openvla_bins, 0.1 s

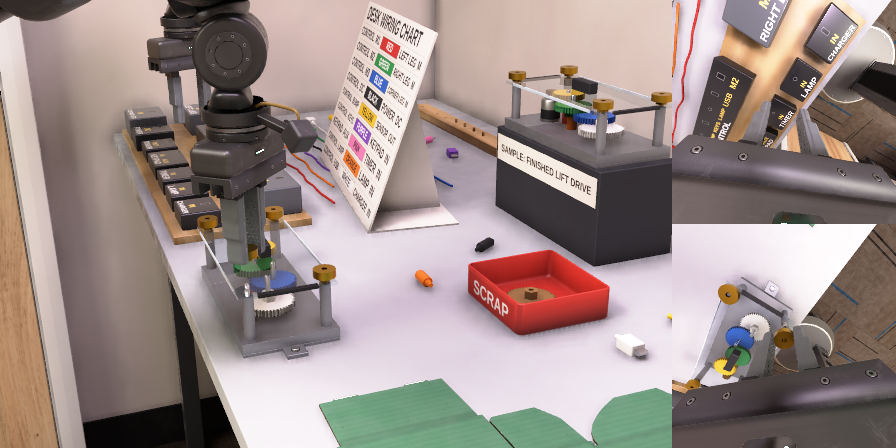R -94 24 943, 3 94 35, -43 33 -84, 25. L -229 -176 1417, 4 94 34, -81 23 -55, 35. Base. Camera 1272, -3 -94 -35

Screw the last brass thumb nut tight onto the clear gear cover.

128 130 129 128 128 128 47 128 128 128 128 128 128 81 128 128 128
